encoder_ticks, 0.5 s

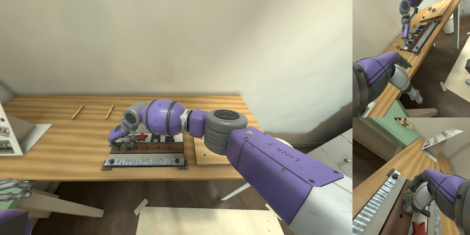R joints 92 -8 -91 61 85 -47 -26, 441 243 10, -1 0 -100, -1 100 0, 49, tips 15 14 124, 24 78 125, 6 79 125, -10 40 64. L joints -32 33 72 122 96 -83 -52, 191 458 108, 0 0 -100, -86 50 0, 93, tips 15 8 124, 21 -98 127, 4 -102 125, -12 -103 122. Torso joints 441. Base. Head 0 47. Camera 162 0 500, 69 0 -73, 0 -100 0
3092,1956,1010,2746,3011,1514,1748,49,15,14,124,24,78,125,6,79,125,-10,40,64,1689,2426,2865,3434,3143,1106,1460,93,15,8,124,21,-98,127,4,-102,125,-12,-103,122,441,0,0,2048,2048,2580

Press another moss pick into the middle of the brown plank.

3155,2042,1018,2881,3027,1484,1810,54,15,13,124,24,81,125,6,81,126,-10,40,66,1689,2425,2864,3436,3141,1107,1461,94,15,9,124,21,-101,126,4,-103,125,-13,-103,122,441,0,0,2048,2048,2581
